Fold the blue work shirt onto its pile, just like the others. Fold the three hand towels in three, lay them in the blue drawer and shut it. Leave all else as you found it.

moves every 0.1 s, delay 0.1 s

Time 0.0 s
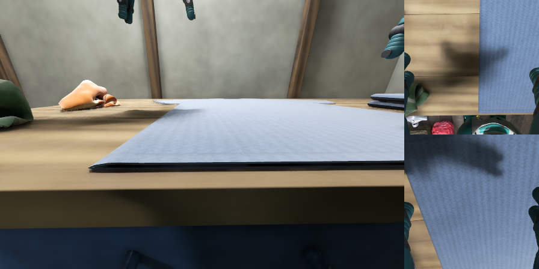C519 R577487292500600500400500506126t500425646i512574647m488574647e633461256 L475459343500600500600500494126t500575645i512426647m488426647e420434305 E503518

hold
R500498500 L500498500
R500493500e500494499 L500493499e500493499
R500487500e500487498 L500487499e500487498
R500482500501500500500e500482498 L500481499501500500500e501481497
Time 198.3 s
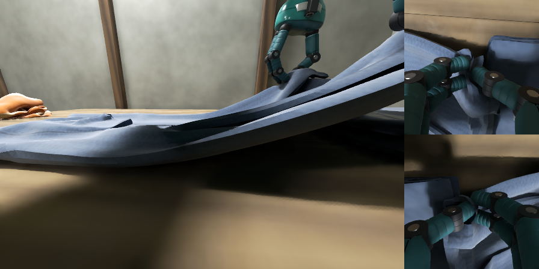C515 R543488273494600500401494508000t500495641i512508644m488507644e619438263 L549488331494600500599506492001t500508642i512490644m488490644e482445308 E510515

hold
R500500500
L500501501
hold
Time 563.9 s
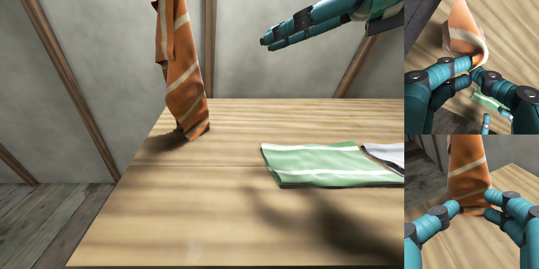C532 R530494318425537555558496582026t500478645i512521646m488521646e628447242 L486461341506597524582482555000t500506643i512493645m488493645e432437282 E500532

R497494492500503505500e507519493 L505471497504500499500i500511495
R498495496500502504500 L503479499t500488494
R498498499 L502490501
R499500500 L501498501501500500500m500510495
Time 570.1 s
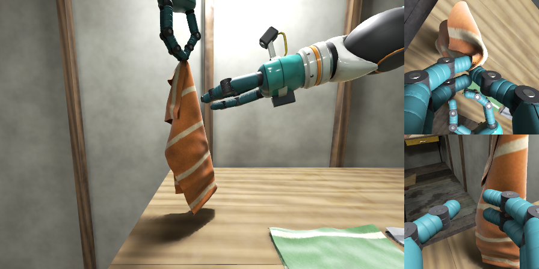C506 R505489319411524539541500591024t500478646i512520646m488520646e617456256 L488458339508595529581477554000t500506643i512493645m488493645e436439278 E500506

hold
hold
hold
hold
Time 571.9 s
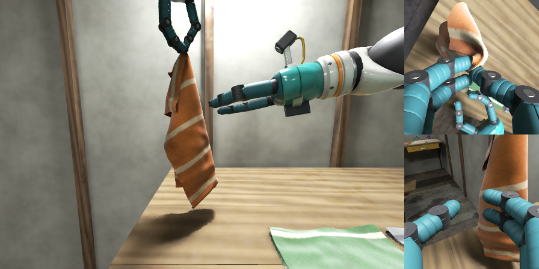C506 R509492315411518541542500591024t500478646i512520646m488520646e624468251 L488454338508594532585477548000t500506643i512493645m488493645e435437276 E500506

R511511488503500506500 L499483493504508503500
R510511488503501506500 L499483493503508502500
R508512488503501507500 L500483493503508502500
R507512490503500507500 L500482493504508502500e496486491
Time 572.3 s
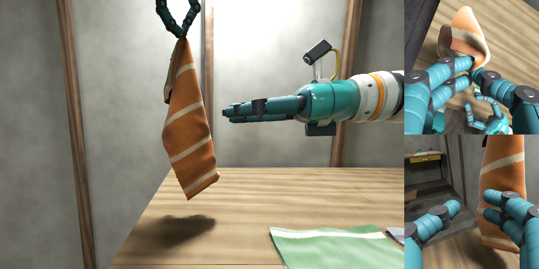C506 R515497309410507543543499590024t500478646i512520646m488520646e630483243 L487445335509593536591478534000t500506643i512493645m488494645e434433274 E500506

R505512491503500506500 L499483493504508503500e495486490
R503511491503501506500 L498483492504508503500m500510496
R501512492503501506500 L499484492503508502500
R501512493503501506500 L499483492503507502500
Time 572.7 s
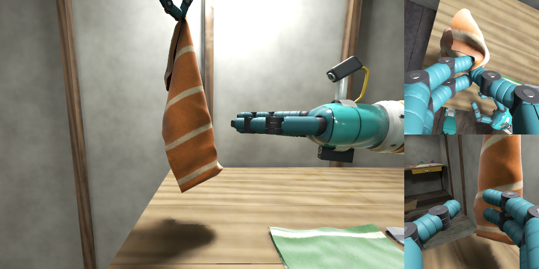C506 R517502305410497543544499590024t500478646i512520646m488520646e631497237 L487438332510591541596480521000t500506643i512493645m488494645e433428271 E500506

R500511493503501506500 L499484491504507502500
R499512493502501506500 L499484491504508502500
R498512494502500506500 L499483490503508502500e497490491
R499511494503500505500 L499483490503507502500e497487489
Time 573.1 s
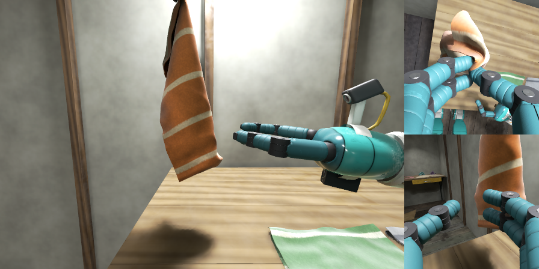C506 R517506302411488544545499589024t500478646i512520646m488520646e629510231 L487431329512589544598481510000t500506643i512493645m488494645e431425268 E500506

R499511494503501505500 L500483490504507502500e497489490
R499512494503501506500e491527487 L500485490503507502500e498493493
R498511495503501506500 L500483488503508502500
R497513496502501506500 L499486489503508503500
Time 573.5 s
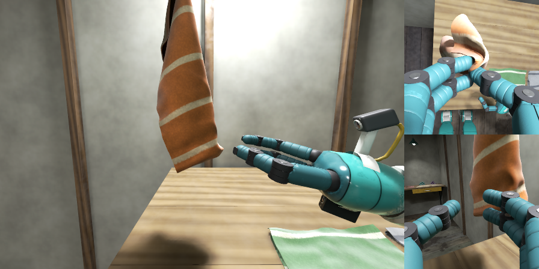C506 R517511299413477544546499589024t500478646i512520646m488520646e626520226 L487423323515587548599485497000t500506643i512493645m488495645e430420264 E500506

R497511496503500506500 L500484488504507502500
R497511496503500505500 L500484488504507502500
R497509497502501504500 L500488491503506502500
R497507498 L500492494502504501500
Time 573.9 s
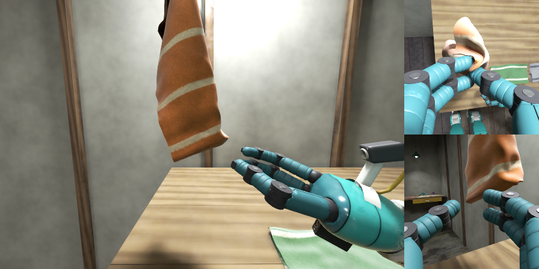C506 R516516297416468544546499589024t500478646i512520646m488520646e622529223 L487416318518585550598489484000t500505643i512493645m488497644e429417261 E500506

R498504499500500501500 L500496497
hold
hold
L500500500
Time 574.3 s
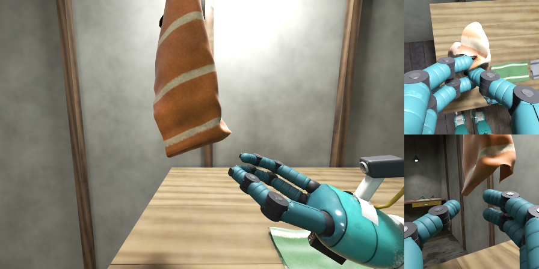C506 R515518297417466544547500588024t500478646i512520646m488520646e620531222 L487414317519584551598490481000t500504643i512493645m488500643e428416260 E500506

hold
hold
R500499500
hold
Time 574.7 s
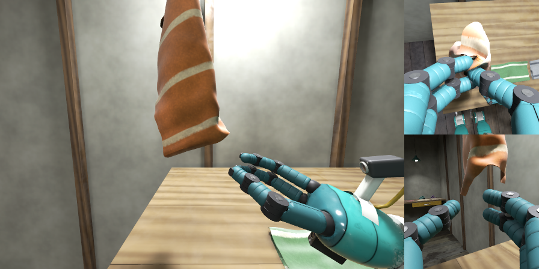C506 R515518297417466544547500588024t500478646i512520646m488520646e620531222 L487414317519584551598490481000t500504643i512493645m488500643e428416260 E500506

hold
hold
hold
hold
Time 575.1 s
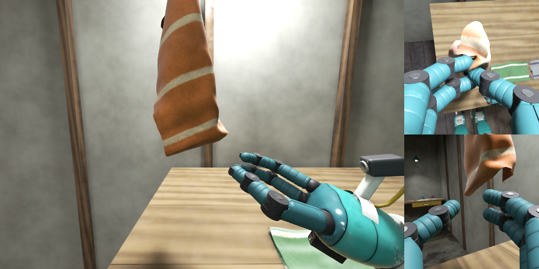C506 R515518297417466544547500588024t500478646i512520646m488520646e620531222 L487414317519584551598490481000t500504643i512493645m488500643e428416260 E500506

hold
hold
hold
hold
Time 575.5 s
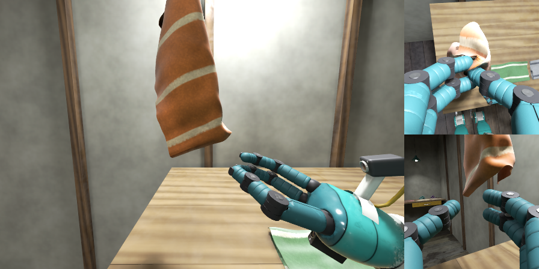C506 R515518297417466544547500588024t500478646i512520646m488520646e620531222 L487414317519584551598490481000t500504643i512493645m488500643e428416260 E500506

hold
hold
hold
hold
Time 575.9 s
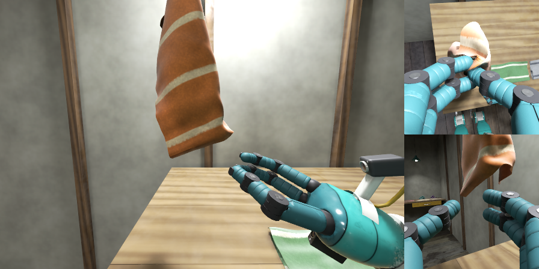C506 R515518297417466544547500588024t500478646i512520646m488520646e620531222 L486414317519584551598490481000t500504643i512493645m488500643e428416260 E500506

hold
hold
hold
hold
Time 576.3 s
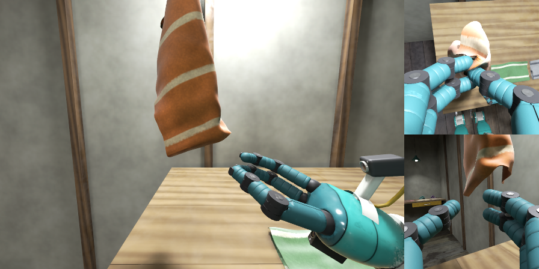C506 R515518297417466544547500588024t500478646i512520646m488520646e620531222 L486414317519584551598490481000t500504643i512493645m488500643e428416260 E500506

hold
hold
hold
hold
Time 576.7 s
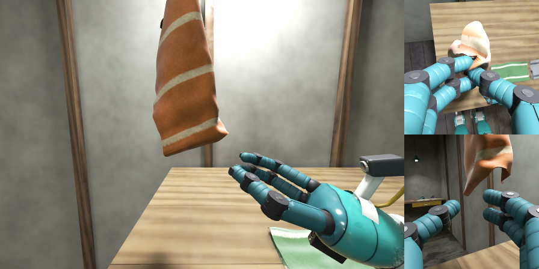C506 R515518297417466544547500588024t500478646i512520646m488520646e620531222 L486414317519584551598490481000t500504643i512493645m488500643e428416260 E500506

hold
hold
hold
hold
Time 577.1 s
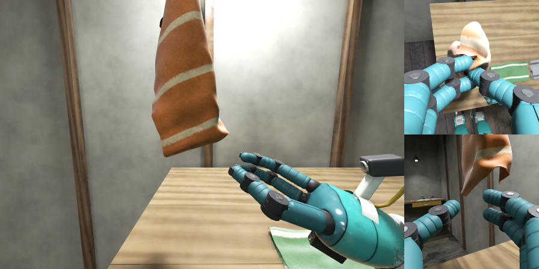C506 R515518297417466544547500588024t500478646i512520646m488520646e620531222 L486414317519584551598490481000t500504643i512493645m488500643e428416260 E500506

hold
hold
hold
hold
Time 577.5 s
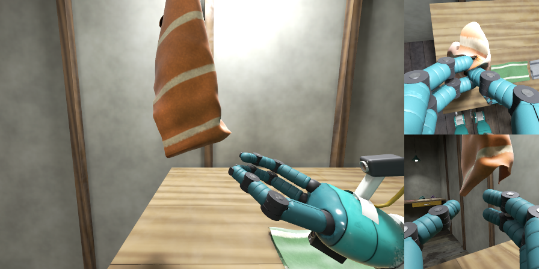C506 R515518297417466544547500588024t500478646i512520646m488520646e620531222 L486414317519584551598490481000t500504643i512493645m488500643e428416260 E500506

hold
hold
hold
hold
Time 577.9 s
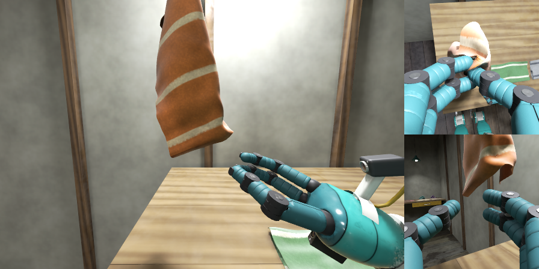C506 R515518297417466544547500588024t500478646i512520646m488520646e620531222 L486414317519584551598490481000t500504643i512493645m488500643e428416260 E500506

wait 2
R496500502499498503500
R492500504498496506500t500499499i500502500m500502500
R487501507496495508500
R484501508495493510500t500497500i500503500m500503500
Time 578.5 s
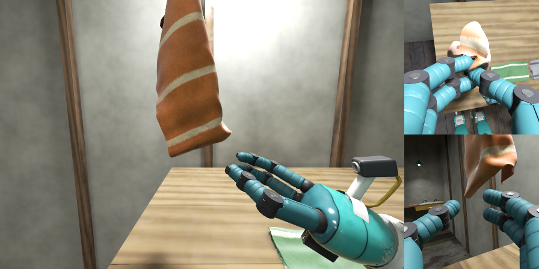C506 R513518297417463542544503590025t500478646i512521646m488521646e618532224 L487414317519584551598490481000t500504643i512493645m488500643e428416260 E500506

R483501508495493511500
R483501508495493511500t500497500i500502500m500502500
R482501509494493512500t500498500
R483502508495493511500t500498500i500502500m500502500
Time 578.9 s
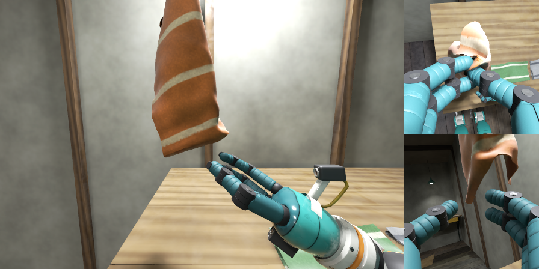C506 R506518301420453537533516593030t500476645i512523646m488523646e610536232 L487414317519584551598490481000t500504643i512493645m488500643e428416260 E500506

R486502506496495508500
R491500505497496506500
R496500503
hold
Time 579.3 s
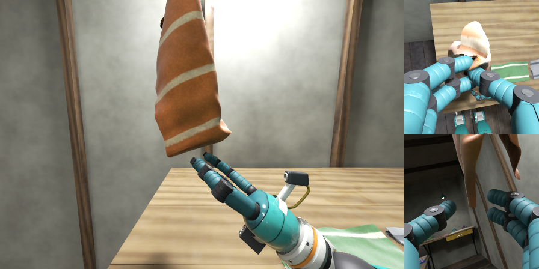C506 R500518304424444533522526594034t500474645i512525646m488525646e602540238 L486414317519584551598490481000t500504643i512493645m488500643e428416260 E500506

hold
hold
hold
hold
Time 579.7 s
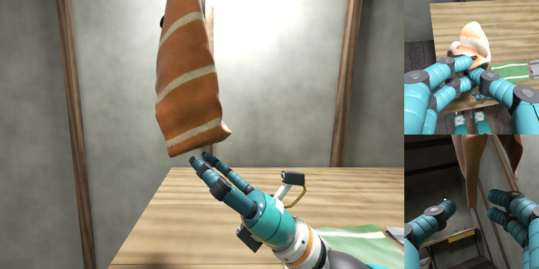C506 R500518304424444533521526594034t500474645i512525646m488525646e602540238 L487414317519584551598490481000t500504643i512493645m488500643e428416260 E500506

hold
hold
hold
R494496502
R489492505
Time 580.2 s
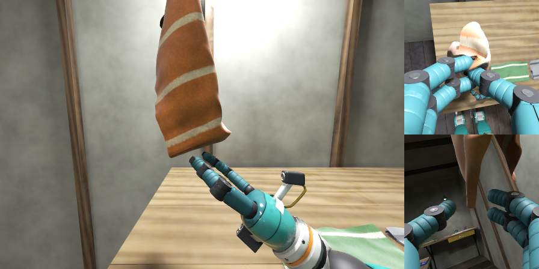C506 R500518304424444533522526594034t500474645i512525646m488525646e602540238 L486414317519584551598490481000t500504643i512493645m488500643e428416260 E500506

R487491506499500500500
R487491506
R487491505
R488492505
